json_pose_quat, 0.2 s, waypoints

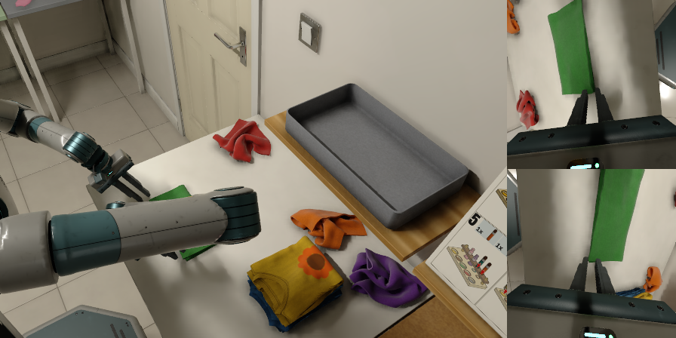R 434 -87 48, 46 -1 -89, 89 0 46, 18. L 433 155 47, 45 -20 -87, -89 -1 -46, 18. Base. Camera 241 -784 1115, 37 58 -73, 84 -54 0
{"right": {"position": [0.434, -0.087, 0.048], "rotation": [0.169, 0.686, 0.688, 0.165], "gripper": 0.018}, "left": {"position": [0.433, 0.155, 0.047], "rotation": [0.094, -0.668, 0.699, -0.236], "gripper": 0.018}, "base": [0.000, 0.000, 0.000]}

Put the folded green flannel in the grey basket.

{"right": {"position": [0.433, -0.087, 0.050], "rotation": [0.160, 0.688, 0.690, 0.156]}, "left": {"position": [0.431, 0.155, 0.049], "rotation": [0.087, -0.671, 0.700, -0.227]}}
